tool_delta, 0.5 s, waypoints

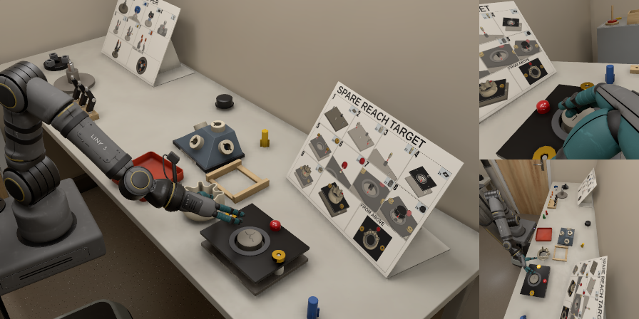R -45 766 900, 54 59 59, 72 3 -69, 81, tips 13 -10 103, 18 89 104, 4 89 106. Base. Camera 870, -1 58 82, 100 1 0

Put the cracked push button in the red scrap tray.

R489579500473497517500t500500500i500500500m500500500
